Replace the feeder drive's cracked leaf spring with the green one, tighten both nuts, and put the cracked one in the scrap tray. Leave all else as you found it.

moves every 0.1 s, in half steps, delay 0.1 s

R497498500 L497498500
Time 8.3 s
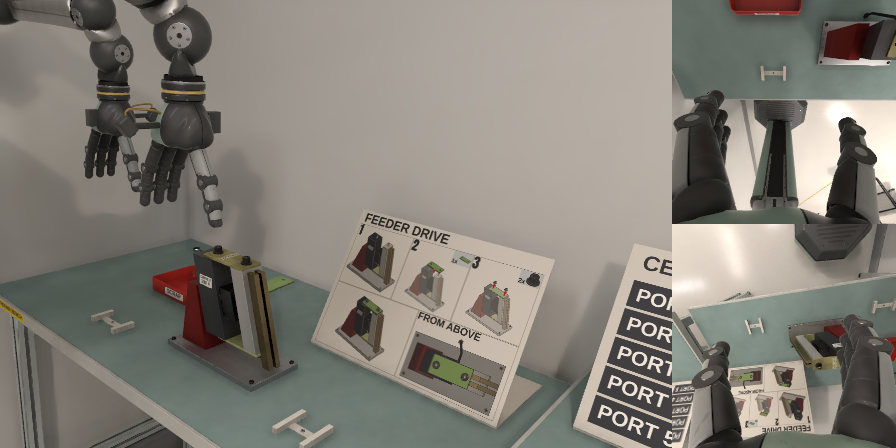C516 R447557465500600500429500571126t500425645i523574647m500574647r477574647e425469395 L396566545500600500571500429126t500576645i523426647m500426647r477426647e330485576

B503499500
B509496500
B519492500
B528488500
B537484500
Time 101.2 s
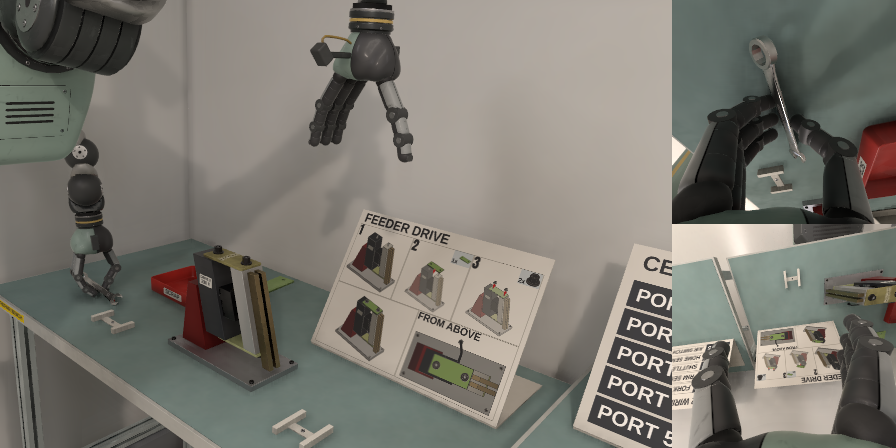C516 R510530464500600500429500571126t500425645i523574647m500574647r477574647e488443394 L367642587509599495586495551013t500517645i523484647m500486647r477486647e312513590

L500498500504492505500t500510500i500487499m500489500r500489500
L498498499504490508500t500512500i500487499m500488500r500488500
L500498500504490508500i500492500r500490500
L501498498505490506500i500497500m500494500r500494500
L501498498505492506500
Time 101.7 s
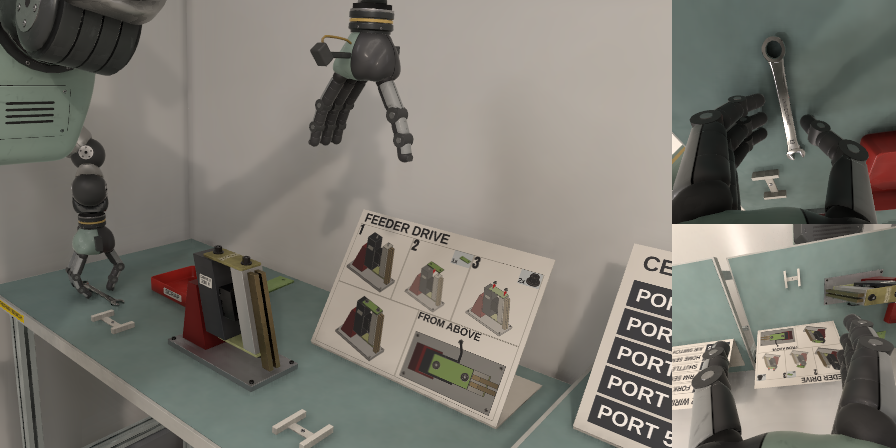C516 R510530464500600500429500571126t500425645i523574647m500574647r477574647e488443394 L367642588503600498582498557040t500529645i523470646m500472647r477472647e314514591

L500500497502494504500
L498500499500496503500
hold
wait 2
Lt500503501i500497501m500498501r500496501
Lt500513503i500482503m500487503r500483502
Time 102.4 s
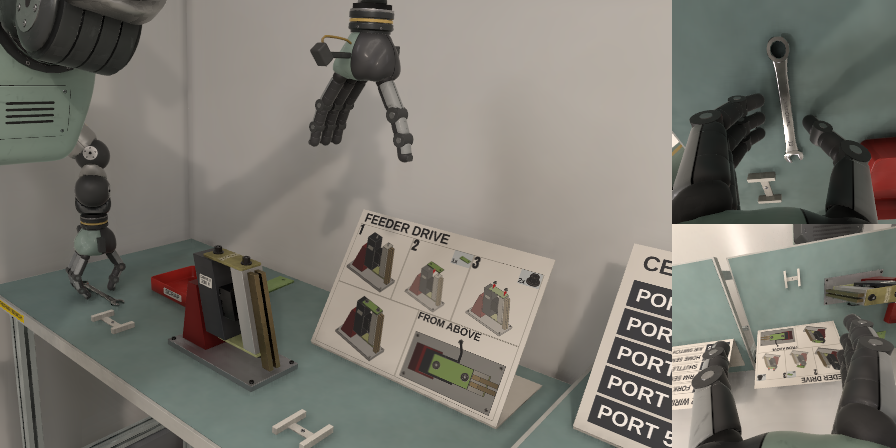C516 R510530464500600500429500571126t500425645i523574647m500574647r477574647e488443394 L367642588500600500580500560043t500531645i523469646m500470647r477470647e316515592

Lt500525504i500455499m500472503r500457500
Lt500537501i500440488m500463500r500444490
Lt500532498i500447481m500467497r500451485
Lt500523496m500480496r500470486
Lt500514496i500486490r500485490
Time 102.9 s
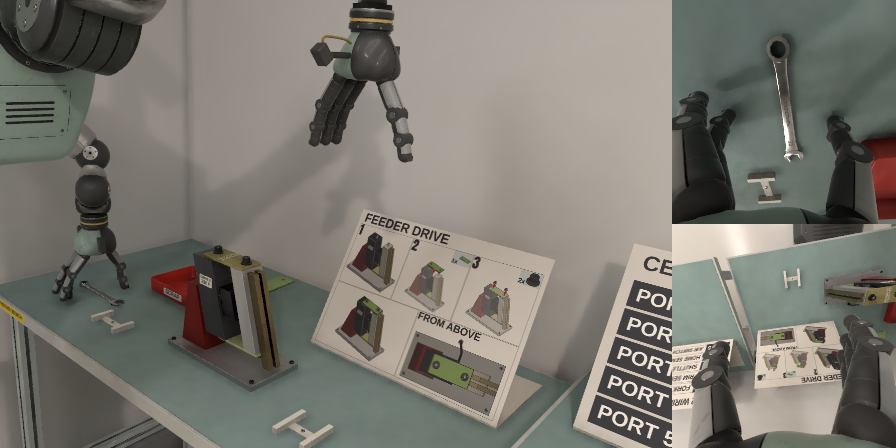C516 R510530464500600500429500571126t500425645i523574647m500574647r477574647e488443394 L367642588500600500580500560117t500566648i523407637m500431648r477412640e316515592

Li500493494r500491493
Lt500504498r500492494
Lt500498499i500498498m500503500
L500498497t500493500m500507500
L501498498500498500500t500491500m500510500
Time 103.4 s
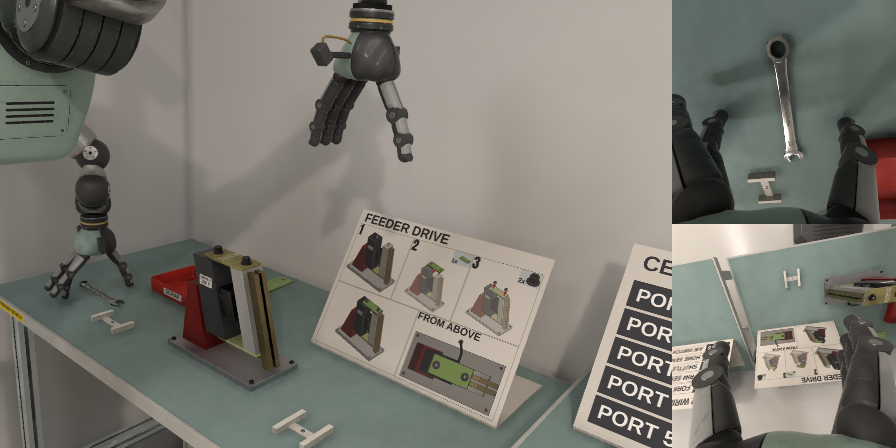C516 R510530464500600500429500571126t500425645i523574647m500574647r477574647e488443394 L367642588500600500580500560126t500573645i523398629m500428647r477397629e316515592

L501498498500496500500t500490500m500510500
L501498498500494500500t500491500m500510500
L503500500500494500500t500492500m500511500
L503500500499494502500t500494500m500511500
L501498498499492502500t500494499m500511499
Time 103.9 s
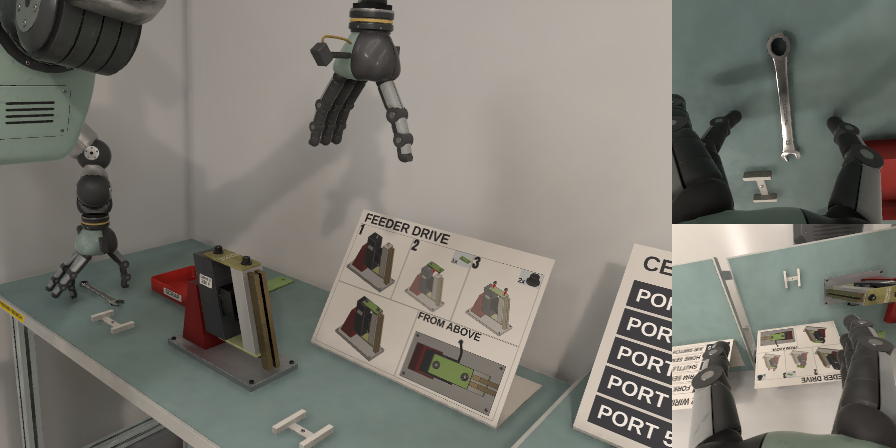C516 R510530464500600500429500571126t500425645i523574647m500574647r477574647e488443394 L368643588500600500577500564099t500560646i523397629m500444647r477397629e317515592

L501498498500492500500t500494499m500511499
L501498496500492500500t500493499m500511494
L501498496500492500500t500492500m500511490
L502498497500492500500t500491500m500511487
L501500498499494502500t500491497m500510489
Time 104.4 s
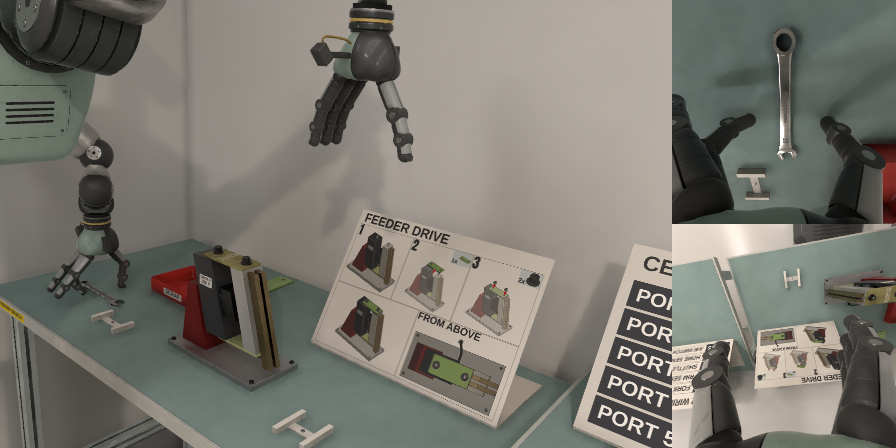C516 R510530464500600500429500571126t500425645i523574647m500574647r477574647e488443394 L368642587500600499572501569072t500552645i523397629m500462640r477397629e318515592

L501500498499492502500t500491494m500510493
L501498498500492500500t500491491m500511497
L500498497500492500500t500491488m500506499e509496502
L500498497500494500500t500490489m500505500
L501500498500494500500t500490492m500505500
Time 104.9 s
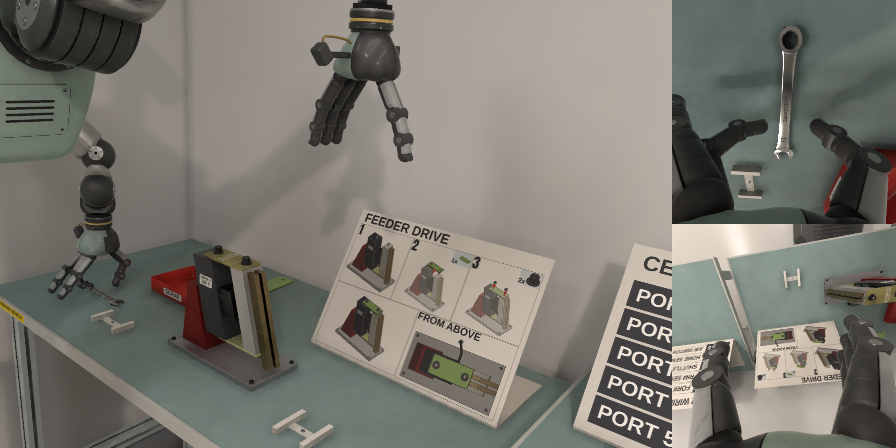C516 R510530464500600500429500571126t500425645i523574647m500574647r477574647e488443394 L369642587499600498567502574044t500537635i523397629m500476631r477397629e319515592

Lt500492496m500504500
L501498498500498500500t500493499
L501498498t500494500
hold
Lt500497499i500501501m500504498r500501501
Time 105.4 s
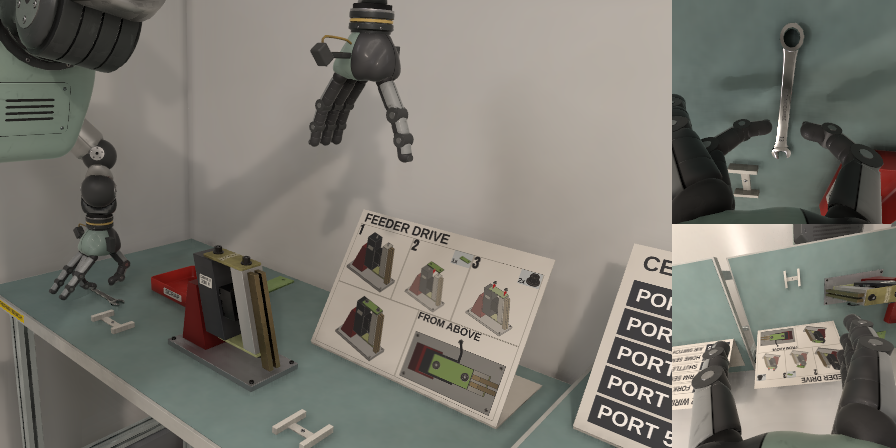C516 R510530464500600500429500571126t500425645i523574647m500574647r477574647e488443394 L369643587499600498565502576029t500526629i523397629m500480631r477397629e319515592

Lt500499500i500500501m500501500r500501500
Lt500497500m500499500
Lt500498499i500501501m500502499r500501500
L500500497t500499500i500501500m500499500r500499499
L498502499t500498500i500499499r500499500
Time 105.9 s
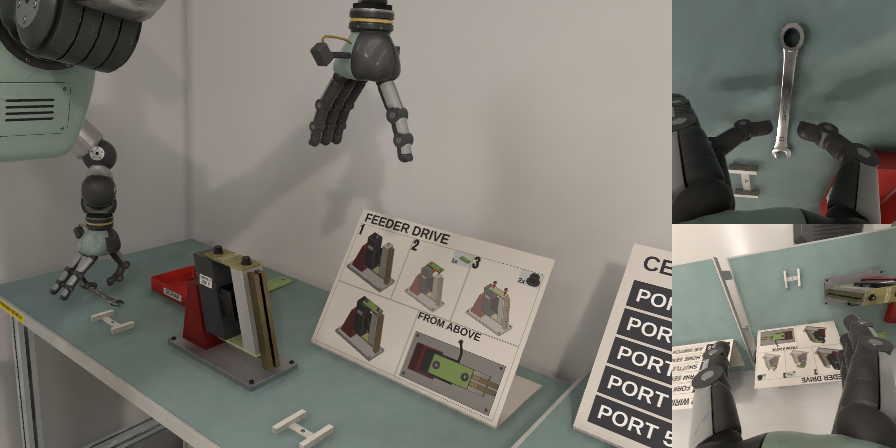C516 R510530464500600500429500571126t500425645i523574647m500574647r477574647e488443394 L369643587499600498565502576024t500523628i523399631m500481630r477399630e319515592

L498504499i500497497m500498501
L498506499
L498510499
L497510500
L497510500502502501500
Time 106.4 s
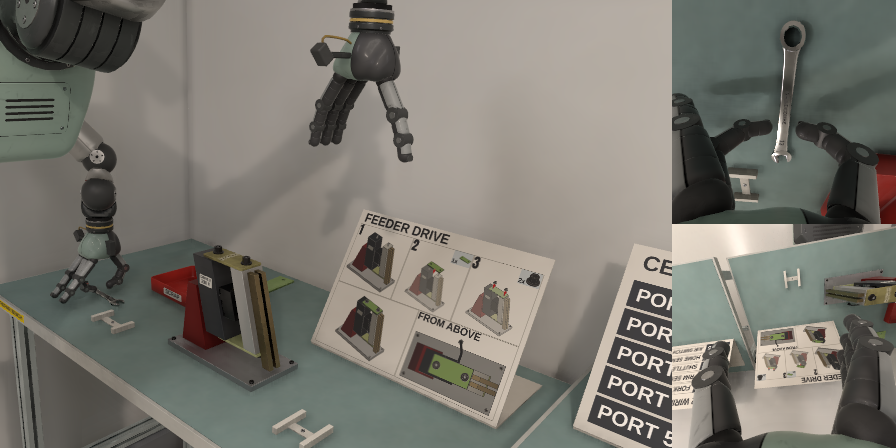C516 R510530464500600500429500571126t500425645i523574647m500574647r477574647e488443394 L369645587499600498565502576024t500522629i523400631m500480630r477397629e320516592

L498508499
L498508496
L498506496
hold
hold
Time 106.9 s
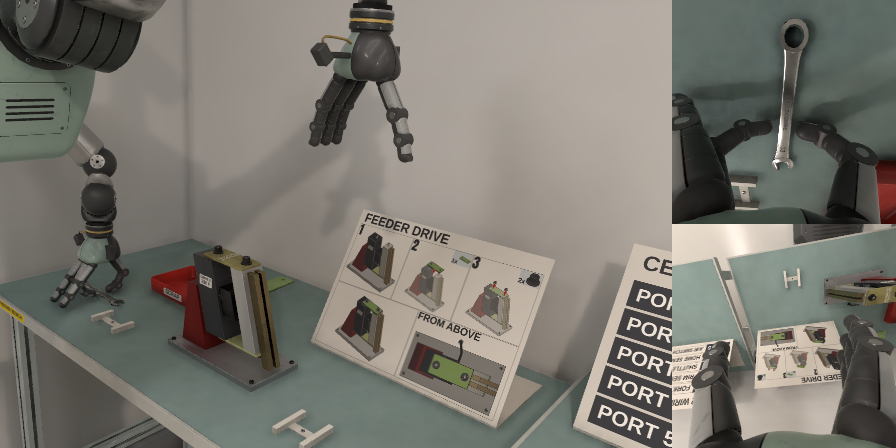C516 R510530464500600500429500571126t500425645i523574647m500574647r477574647e488443394 L369647587498600499566502575024t500522629i523400631m500480630r477398629e321518592

hold
L500500500
L500502500
L500502497
L500502497
L498502499
L498502499
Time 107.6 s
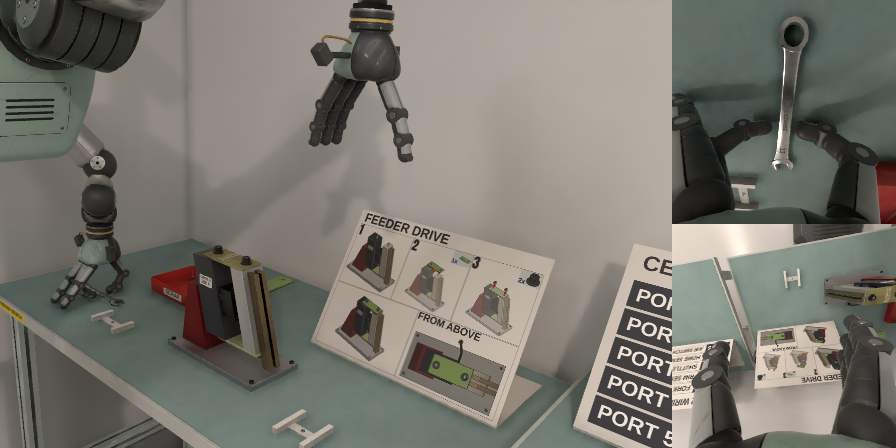C516 R510530464500600500429500571126t500425645i523574647m500574647r477574647e488443394 L369648587498600499566502575024t500521629i523400631m500480630r477398629e322518592

hold
L497502498t500501501
hold
L497502498
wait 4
Lt500497501i500497498m500503500
L497504498t500496501m500505500
hold
L495504496m500505500
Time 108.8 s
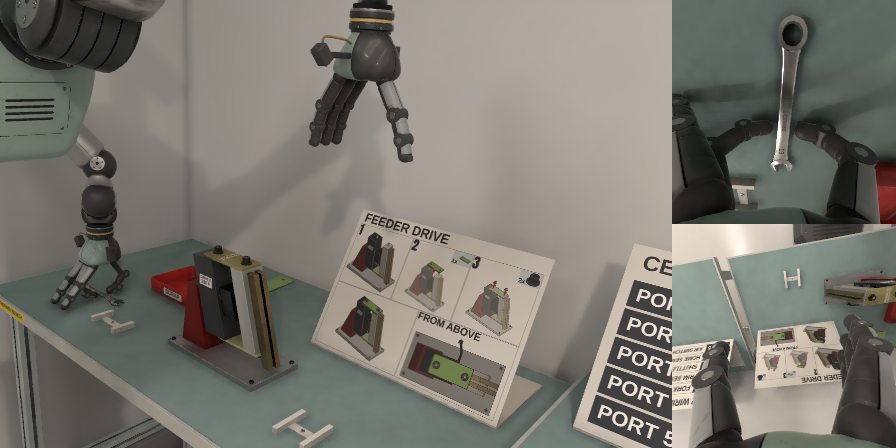C516 R510530464500600500429500571126t500425645i523574647m500574647r477574647e488443394 L370648587499600499566501575020t500520628i523399630m500482630r477398629e322518592

Lt500497500m500505500
Lm500502500
Lt500497500m500499500
Lt500496500
L495504496t500496501
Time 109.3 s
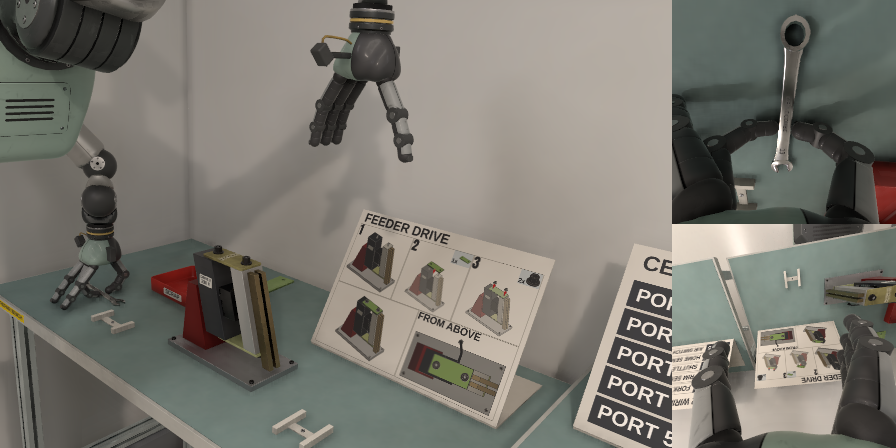C516 R510530464500600500429500571126t500425645i523574647m500574647r477574647e488443394 L370648587499600499566501575013t500517628i523398629m500487630r477398629e322519592

hold
Lt500496501
L494506495
Lt500499501
L492504494t500501500i500501501m500503499
Lt500499499i500505504m500505498r500503502
Li500506505r500505504
Li500506505r500505504
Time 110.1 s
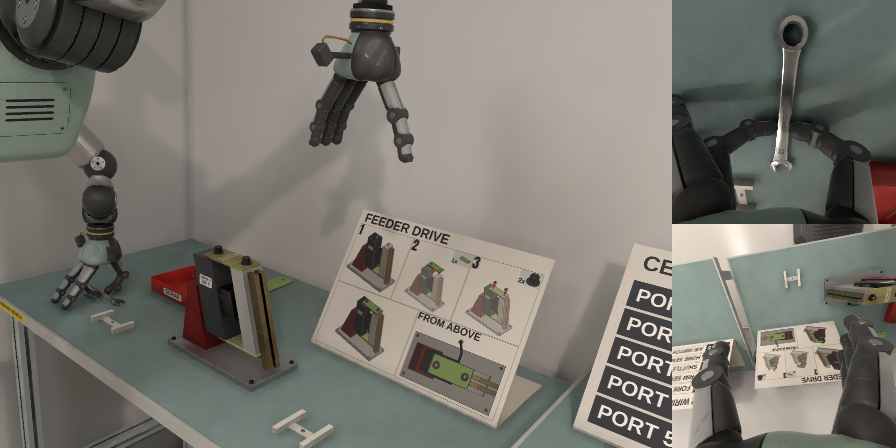C516 R510530464500600500429500571126t500425645i523574647m500574647r477574647e488443394 L370648587499600499566501575010t500514628i523399630m500486630r477398630e322519592

L495504496t500498500i500506505r500506505
Li500506505r500506505
Li500506505m500503499r500506505
L497506498i500505504r500505504
L497506498i500503502r500503503
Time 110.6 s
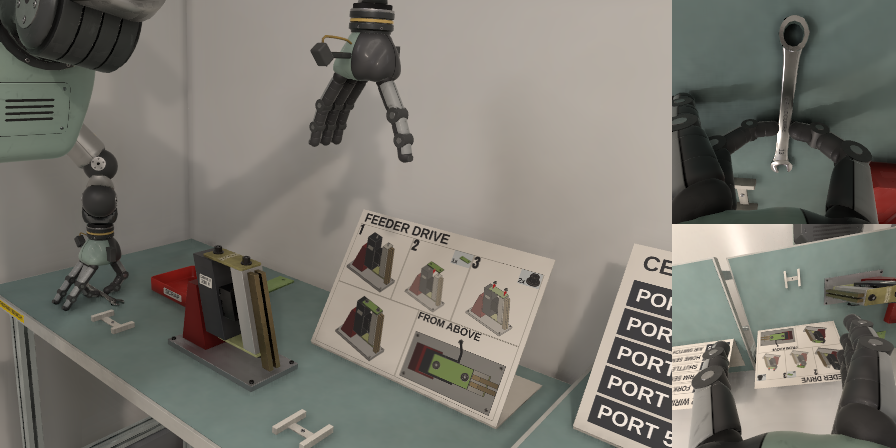C516 R510530464500600500429500571126t500425645i523574647m500574647r477574647e488443394 L369648587498600498566503575009t500514628i523403634m500487629r477402634e322519592

Li500502501
L498498499t500497499
L497498500501500498500
L497496500m500503499
L498490499
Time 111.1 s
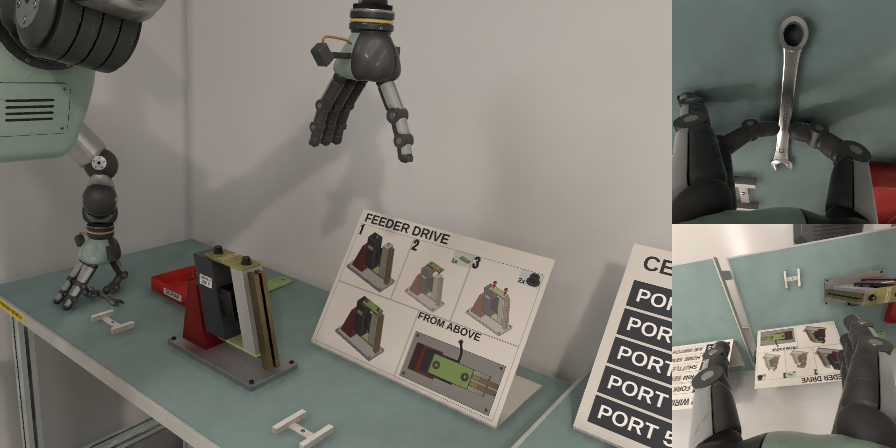C516 R510530464500600500429500571126t500425645i523574647m500574647r477574647e488443394 L369648587497600498566503575008t500514628i523406636m500488629r477405636e322518592

L500484500t500497499i500499499m500504498
L500480500i500499499m500505498
L500480500t500496498i500499499m500506497r500501500
L501480498i500499499m500507497r500502501
L500486500t500495498i500499499r500502501
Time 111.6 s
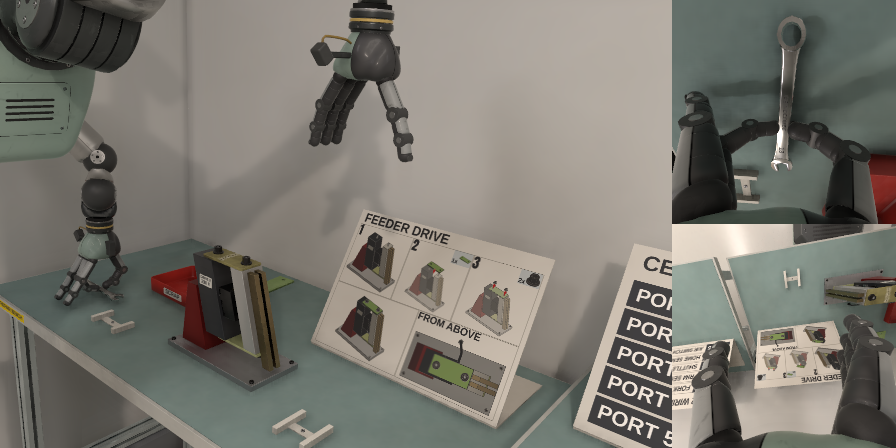C516 R510530464500600500429500571126t500425645i523574647m500574647r477574647e488443394 L369644587498600498566502575008t500513628i523411640m500488630r477408638e320516592

L498492499i500499499
Lm500508496r500498499
hold
hold
L501498496
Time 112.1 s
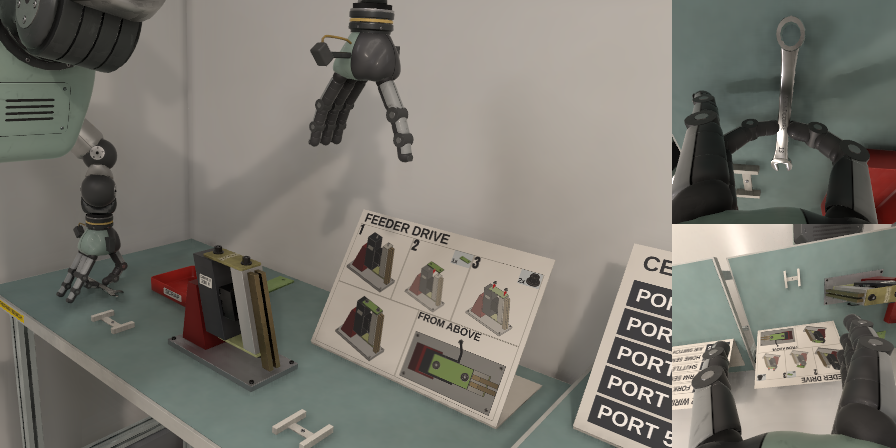C516 R510530464500600500429500571126t500425645i523574647m500574647r477574647e488443394 L369642587498600499566502575007t500513628i523415643m500487631r477413641e319515592

L503498490
L506496479
L511494470
L517494462500502500500
L522494456
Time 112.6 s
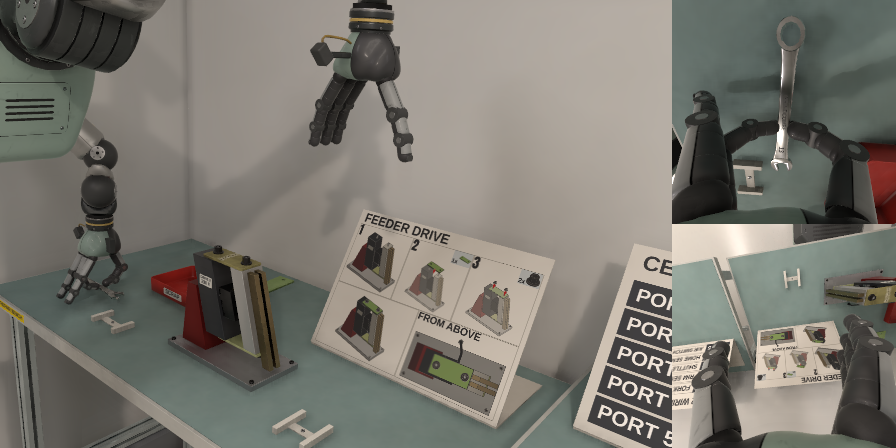C516 R510530464500600500429500571126t500425645i523574647m500574647r477574647e488443394 L371642583498600499566502575007t500513628i523416643m500488631r477411640e320516592

L522494452
L522494449497500500500
L522498449
L524502450e539516502
L524502450
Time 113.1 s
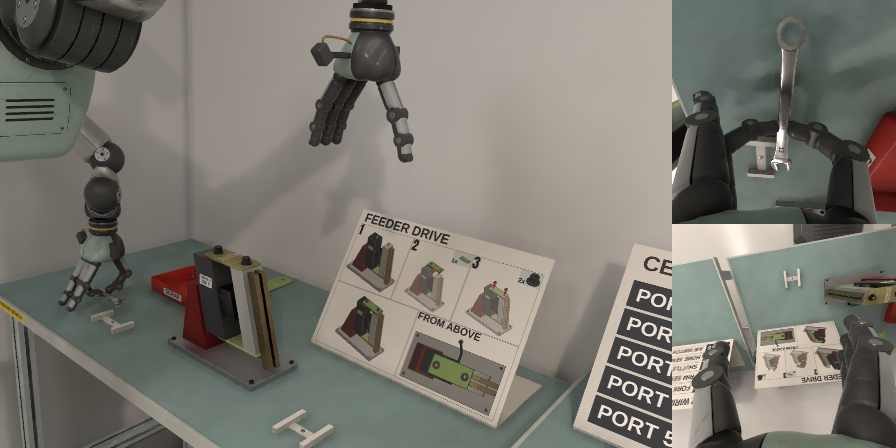C516 R510530464500600500429500571126t500425645i523574647m500574647r477574647e488443394 L377641570498600497566503575007t500513628i523416643m500488631r477411640e326519593

L522500452499500502500
L521500450
L521500453
L519500459
L516500467
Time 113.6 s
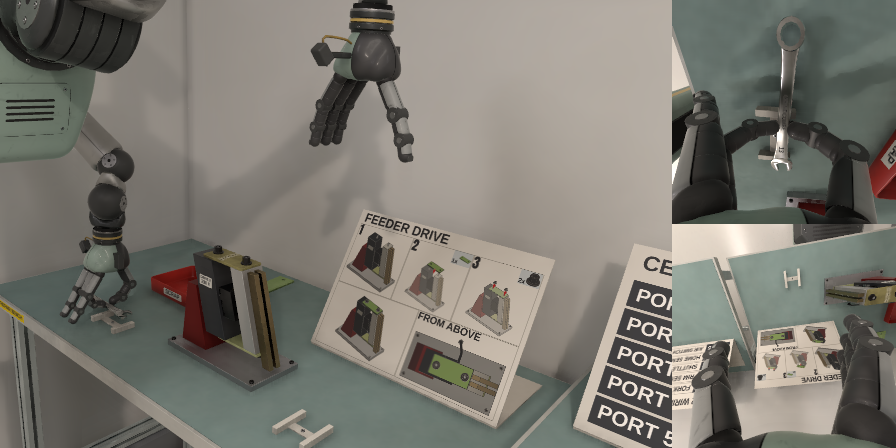C516 R510530464500600500429500571126t500425645i523574647m500574647r477574647e488443394 L384641557497600497566504575007t500513628i523416643m500488631r477411640e335524593

L511500476
L507500485
hold
hold
hold
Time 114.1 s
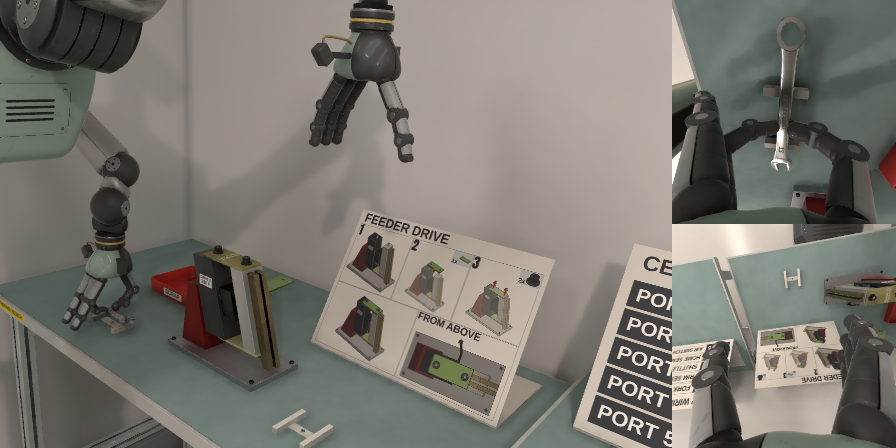C516 R510530464500600500429500571126t500425645i523574647m500574647r477574647e488443394 L387642552497600497566504575007t500513628i523416643m500488631r477411640e340527592

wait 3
L498500499
L497502498
L497504498499500502500
L496506499
L497508500
L497508500
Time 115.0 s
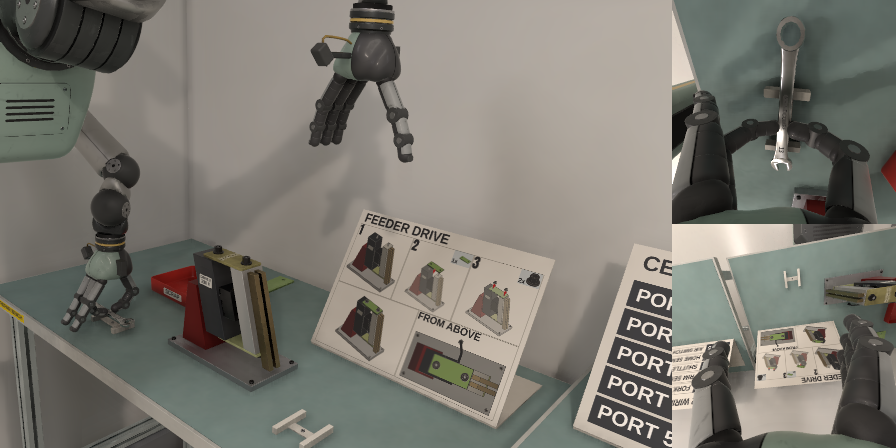C516 R510530464500600500429500571126t500425645i523574647m500574647r477574647e488443394 L386643552496600496566505575007t500513628i523416643m500488631r477411640e340527592

L498506499
hold
L498500499
L497500500t500496498i500496497m500509494
hold
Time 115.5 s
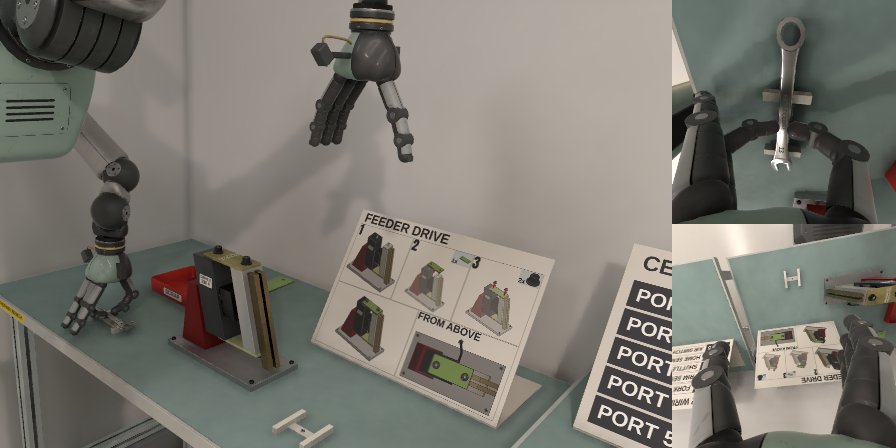C516 R510530464500600500429500571126t500425645i523574647m500574647r477574647e488443394 L386644552496600496566505575007t500513628i523416643m500488631r477411640e340528591

hold
hold
Lt500498499i500497498m500504498
Lt500500499i500499500m500500501
Lt500501500m500499500
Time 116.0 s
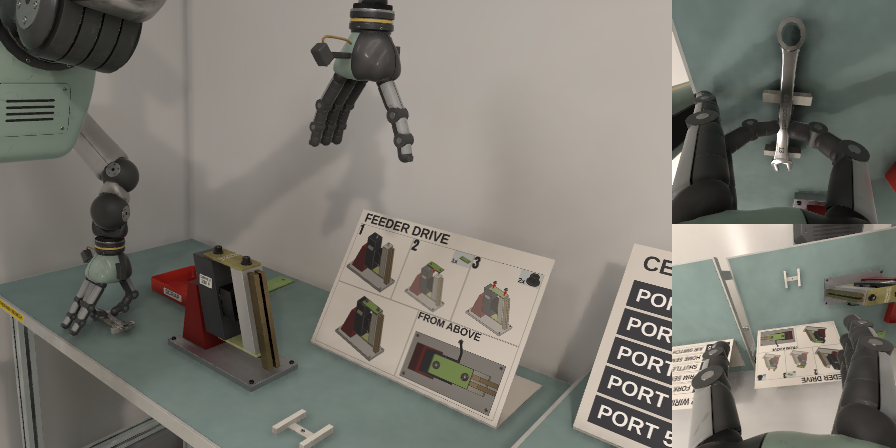C516 R510530464500600500429500571126t500425645i523574647m500574647r477574647e488443394 L386645552496600496566505575007t500513629i523416643m500488630r477411640e340528591

hold
Lt500502500m500498500
Lt500504500i500494496m500496500r500495497
Lt500507500i500490493m500493500r500494496
Lt500510500i500487491m500491500
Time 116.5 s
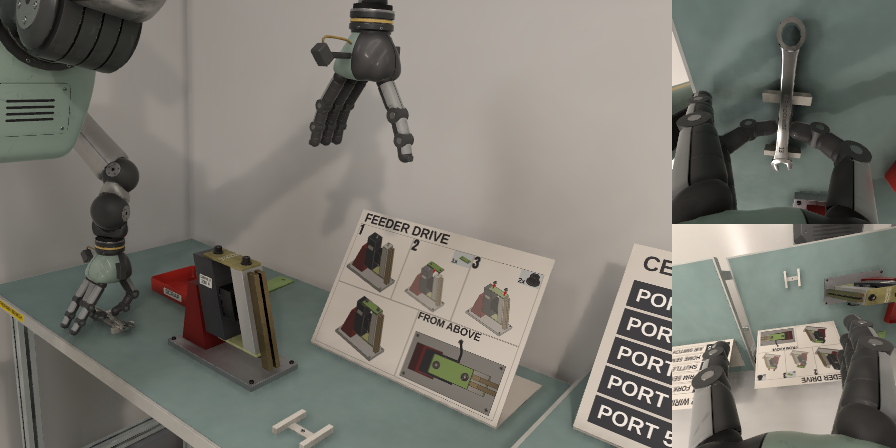C516 R510530464500600500429500571126t500425645i523574647m500574647r477574647e488443394 L386645552496600496566505575013t500515629i523414642m500485631r477410639e340528591

Li500487490r500491493
Lt500506501r500492493
Lt500503500i500495495r500495495
Li500496496r500496496
Lr500497498
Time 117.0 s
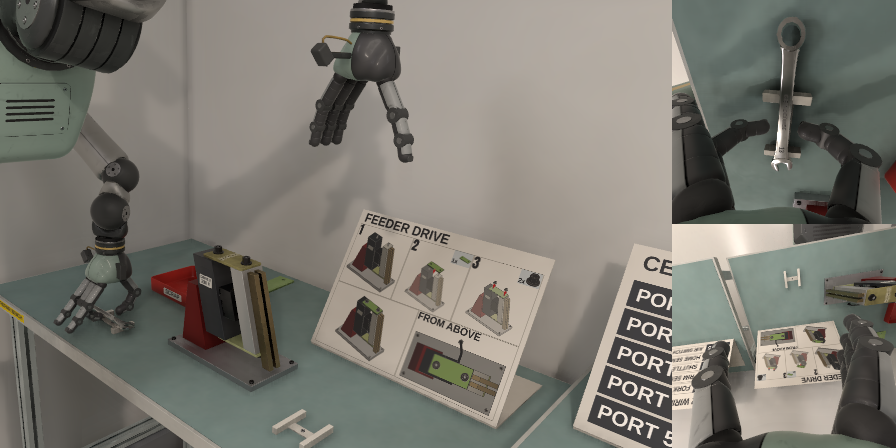C516 R510530464500600500429500571126t500425645i523574647m500574647r477574647e488443394 L386645552496600496566505575029t500524629i523402633m500477631r477403634e340528591

Li500498498r500494495
Lr500494494
Lr500497497
Li500498498
hold
